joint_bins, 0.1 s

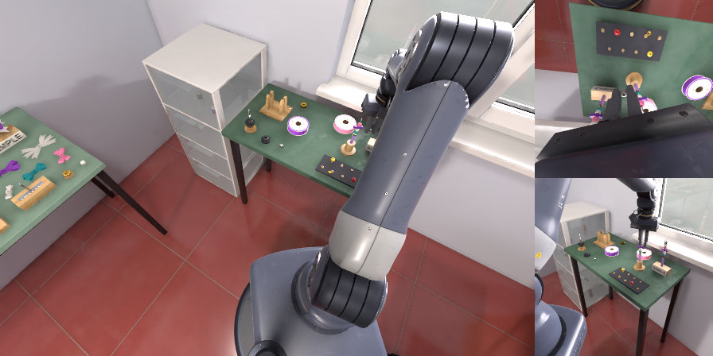R joints 29 45 71 0 64 -14, 520 -255 177, 1 0 -100, 26 97 0, 13. Torso joints 463. Base. Camera 10 145 755, 53 -6 -85, -11 -99 0

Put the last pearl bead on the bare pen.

125 131 118 128 135 139 18 128 128 128 128
